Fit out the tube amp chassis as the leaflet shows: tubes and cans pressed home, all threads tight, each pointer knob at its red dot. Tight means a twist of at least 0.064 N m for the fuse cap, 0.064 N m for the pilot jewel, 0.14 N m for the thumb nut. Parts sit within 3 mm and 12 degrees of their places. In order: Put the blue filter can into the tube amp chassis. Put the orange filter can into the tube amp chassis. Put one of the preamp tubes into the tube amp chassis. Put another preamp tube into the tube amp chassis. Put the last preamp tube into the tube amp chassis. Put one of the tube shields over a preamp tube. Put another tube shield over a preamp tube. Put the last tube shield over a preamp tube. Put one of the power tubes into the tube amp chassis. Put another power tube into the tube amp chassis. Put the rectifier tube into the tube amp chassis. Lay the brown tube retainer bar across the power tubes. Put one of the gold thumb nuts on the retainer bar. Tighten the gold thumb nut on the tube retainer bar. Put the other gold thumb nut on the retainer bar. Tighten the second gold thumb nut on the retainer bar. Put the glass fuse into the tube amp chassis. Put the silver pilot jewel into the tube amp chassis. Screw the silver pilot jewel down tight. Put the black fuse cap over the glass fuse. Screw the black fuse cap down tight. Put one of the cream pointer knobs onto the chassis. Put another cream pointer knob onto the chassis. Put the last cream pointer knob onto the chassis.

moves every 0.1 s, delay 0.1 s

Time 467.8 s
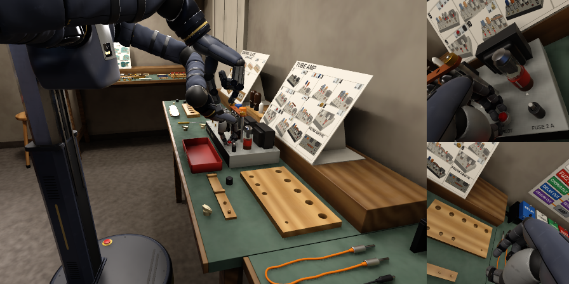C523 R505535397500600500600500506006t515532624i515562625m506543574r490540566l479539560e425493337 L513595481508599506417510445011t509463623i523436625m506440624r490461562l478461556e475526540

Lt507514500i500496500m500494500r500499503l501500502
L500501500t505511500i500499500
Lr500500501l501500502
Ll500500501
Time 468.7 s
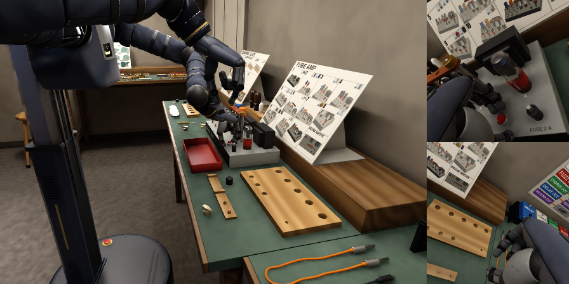C523 R505535397500600500600500506006t515532624i515562625m506543574r490540566l479539560e425493337 L514595481508599506417510445033t517478624i524431626m506431625r490460566l479461559e476525540

L500501500500475500500t498500501
L500502499500463500500t498499501
L500502499501458500500e494515461
L500502499501457500500t501499500
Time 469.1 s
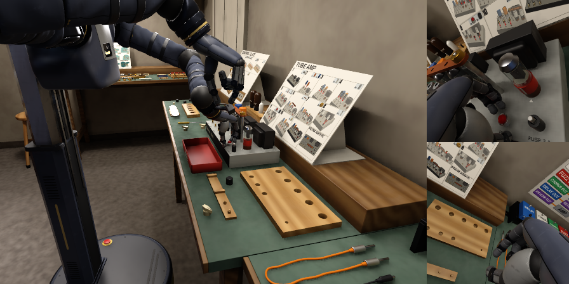C523 R505535397500600500600500506006t515532624i515562625m506543574r490540566l479539560e425493337 L513595481506600507439510422032t514478625i524431626m506431625r490460566l479461559e474530532

L501502500501457500500t502499500e496501461
L501502501501457500500e499489462
L502502501501457500500t503500500e498485462
L501502500500467500500t503494500i500505500m500504500
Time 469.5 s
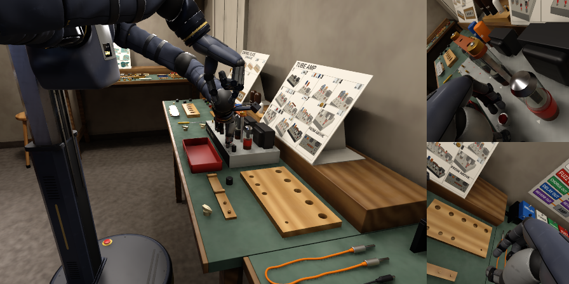C523 R505535397500600500600500506006t515532624i515562625m506543574r490540566l479539560e425493337 L513595480500599510497510401030t513476625i524431626m506431625r490460566l479461559e473530516

L500502500500484500500t502494500
L500501501i500506500m500504500
Lt501495500i500506500m500504500
Lt501495500i500506500m500504500
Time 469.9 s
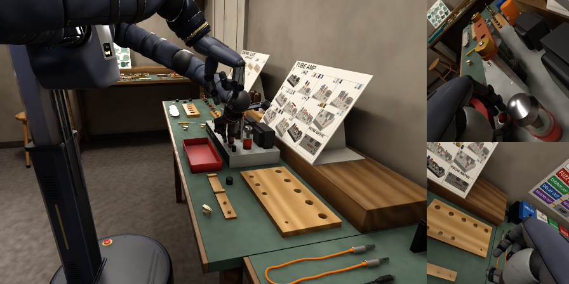C523 R505535397500600500600500506006t515532624i515562625m506543574r490540566l479539560e425493337 L513595480497599510527510404020t514471625i524436626m506435625r490460566l479461559e472528509

Lt501500500i500506500m500504500
Lm500504500
Li500501499m500504500
L500501500500509500500m500505500e503497507
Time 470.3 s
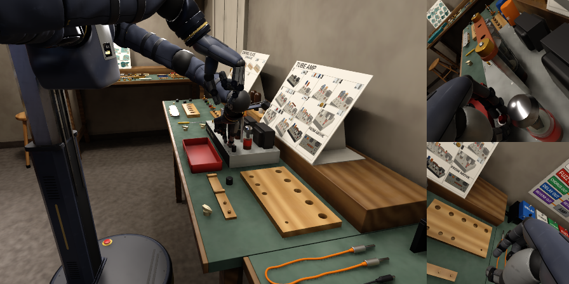C523 R505535397500600500600500506006t515532624i515562625m506543574r490540566l479539560e425493337 L513595480497599510526510404015t514470625i524440626m506439625r490460566l479461559e472528509

L500501500500526499500m500505500
L500501501500538500500m500505500
L499502501500542500500t500495499i499503499m500501499e504505534
L500501500500543500500t499488497i499506498m500502498r500500497l500499498e501507535
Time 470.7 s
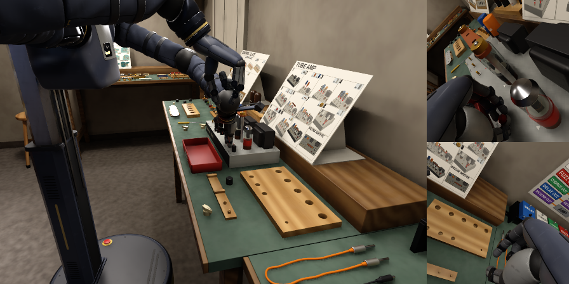C523 R505535397500600500600500506006t515532624i515562625m506543574r490540566l479539560e425493337 L513595481501599510495510401013t516470625i524440625m506444626r490460566l479461559e474527516

L500501500500543500500t500482494i498509497m499505496l501500497
L500501500501543500500i498510497m499507496r500500497l501499497
L500501500500543500500r500500497l501499498e506483535
L500500500500533500500t500493498i499505499m500503499r500500499
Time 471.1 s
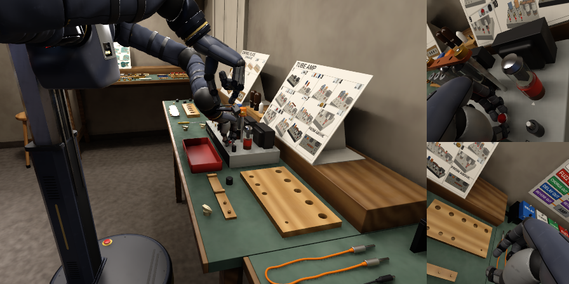C523 R505535397500600500600500506006t515532624i515562625m506543574r490540566l479539560e425493337 L513595481507599508437511423010t516467624i524440625m506444624r490460563l479461557e475527531

L500500500500516500500t500501501i500501500m501500501r500500501l500500501
Lt500502500i500499499m501498500
Lt500503500i500498499m500497500
Lt500504500i500496500m500496500
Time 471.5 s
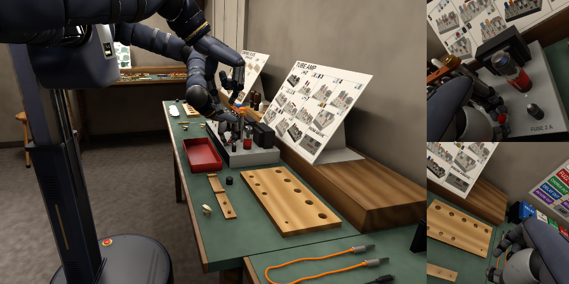C523 R505535397500600500600500506006t515532624i515562625m506543574r490540566l479539560e425493337 L513595481509599506417511445012t515468624i524439626m506443625r490460563l479460557e477522539

Lt500508500i500493500m500490500r500500501l500501501
Lt500510500m500489500r500500502
L499501501500500500500t500510501m500492500l500500502
Lt500508501m500497500l500500502
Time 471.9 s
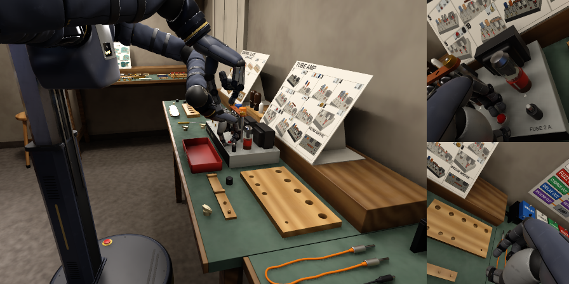C523 R505535397500600500600500506006t515532624i515562625m506543574r490540566l479539560e425493337 L513595480509599506417511445025t515473624i524432625m506433625r490460564l479461558e477522539

Lr500500501
L500501500500490500500t499506501m500501500
L501501499500474500500t499504500
L501500499500462500500t500497500e496515467
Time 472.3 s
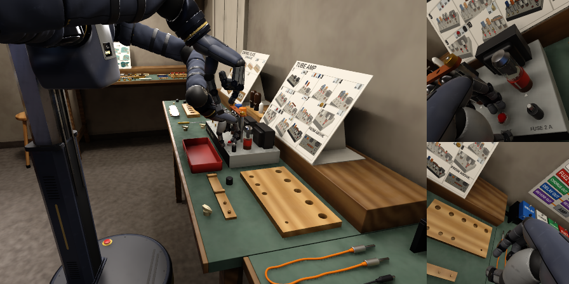C523 R505535397500600500600500506006t515532624i515562625m506543574r490540566l479539560e425493337 L513595481509599506420511441034t515480625i524431625m506430625r490460566l478461560e476523538

L501500499500458500500t500495500
L501500499500457500500t502494500
L502501500501457500500t505493500
L503501501501457499500t509492500e495498463
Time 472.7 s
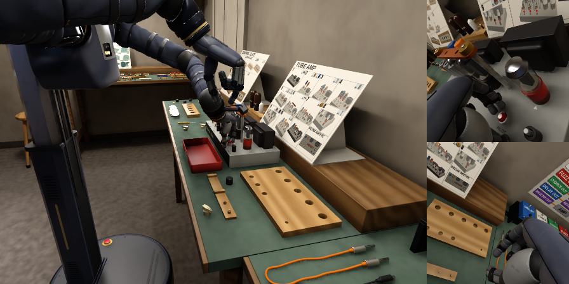C523 R505535397500600500600500506006t515532624i515562625m506543574r490540566l479539560e425493337 L513595480503600509466510406034t508480624i524431625m506431625r490460566l478461560e474530524

L505500501501457499500t513492500e498487463
L506499502500466499500t512491501i500504500m500504500e499488472
L507498502500482498500e500493486
Lt515494502i500505500m500505500
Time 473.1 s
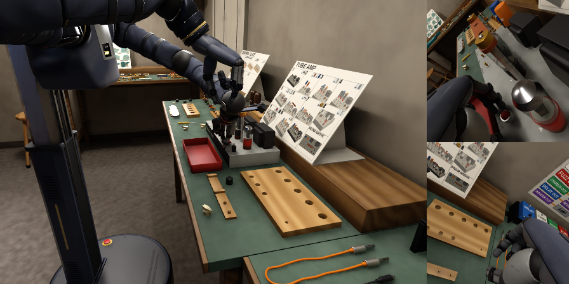C523 R505535397500600500600500506006t515532624i515562625m506543574r490540566l479539560e425493337 L511596480496599510521511403027t501474623i524432625m506432625r490460566l478461560e472528509

Lt515493501i500505500m500505500
Lt515492501i500505500
L508499504t516491501i500502500m500505500
Lt516490501i499500500m500505500
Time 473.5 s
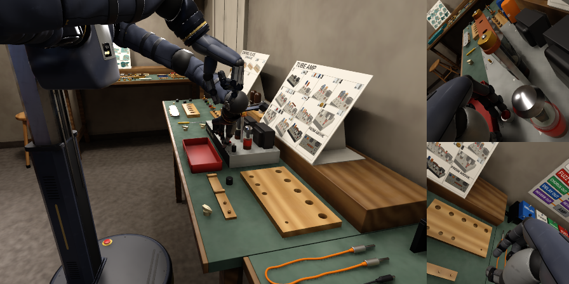C523 R505535397500600500600500506006t515532624i515562625m506543574r490540566l479539560e425493337 L511596479496599510525510404019t499472623i524437626m506438625r490460566l478461560e472528508

Lt516489501m500505500
Lt516489501m500505500
Lt516488501m500505500
Lt516487500m500505500
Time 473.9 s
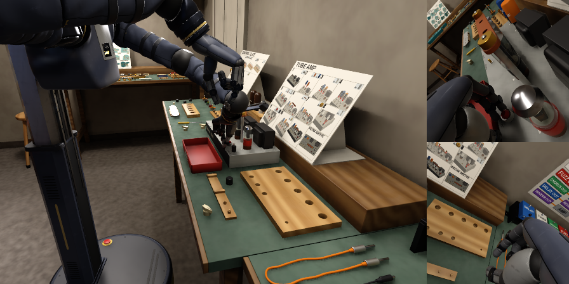C523 R505535397500600500600500506006t515532624i515562625m506543574r490540566l479539560e425493337 L512595479496599509526510404015t499470624i524435626m506444625r490460566l478461560e472528508

Lt516489500i500503499m500500499
L507500505501508498500t516485498i500506499m500501499r500500499l501500499
L507500505501525498500t517479495i499509497m500503497r500500497l501500497
L503501503500538500500t509480493i499510497m500506497
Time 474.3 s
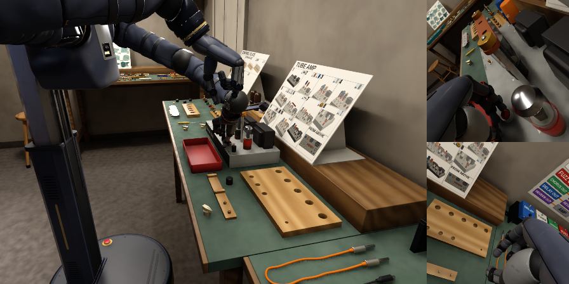C523 R505535397500600500600500506006t515532624i515562625m506543574r490540566l479539560e425493337 L512595480497599510522510403005t508462624i524436626m506447624r490460566l479461559e473528509

L502501503500542499500t508483494r500500497e505504536
L503500502500543499500r500500497l501500497e501508538
L503500501500543499500
L503500501500543499500r500500497
